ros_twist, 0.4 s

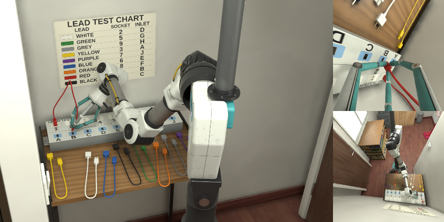R 525 -575 913, 63 26 -73, 70 20 68, 10, tips 0 -13 198, 9 4 197, -10 5 198. Base. Camera 132 1085 2116, 0 -83 -56, -100 -2 3

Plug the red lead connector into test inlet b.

twist: {linear: {x: 0.005, y: -0.003, z: 0.000}, angular: {x: 0.00, y: 0.00, z: 0.00}}
gripper: {position: 0.000}
thumb: {thumb_x: 0.000, thumb_y: 0.000, thumb_z: 0.000}
index: {index_x: 0.000, index_y: 0.000, index_z: 0.000}
middle: {middle_x: -0.001, middle_y: -0.004, middle_z: -0.002}
cmd_vel: {linear: {x: 0.000, y: 0.000}, angular: {z: 0.000}}
